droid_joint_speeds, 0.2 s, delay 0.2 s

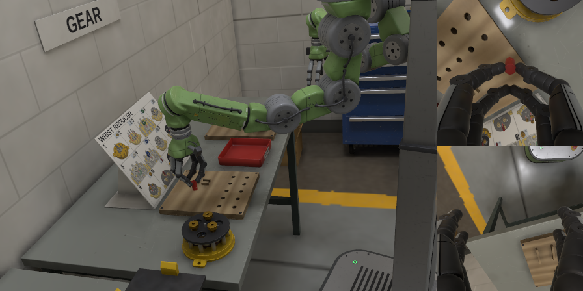R joints 31 -38 94 62 107 163 -14, 377 -372 144, 0 0 -100, 0 100 0, 126, tips 18 -74 147, 18 74 147, -18 74 147, -18 -74 147. L joints 37 6 59 47 120 148 -30, 464 488 109, 0 0 -100, 38 92 0, 11, tips 18 13 147, 18 -14 146, -18 -6 146, -18 6 146. Torso joints 765. Base. Camera -291 1336 761, 54 -72 -44, -83 -54 -14

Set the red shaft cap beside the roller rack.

[0.00, -0.01, 0.01, 0.01, 0.00, 0.00, 0.00, 0.00, 0.000, 0.000, 0.000, 0.000, 0.000, 0.000, 0.000, 0.000, 0.000, 0.000, 0.000, 0.000, -0.39, 0.29, -0.33, -0.01, 0.13, -0.13, 0.28, 1.00, 0.000, -0.006, -0.001, 0.000, 0.004, 0.000, 0.000, 0.009, -0.005, 0.000, -0.009, -0.005, 0.000, 0.000, 0.000, 0.00]
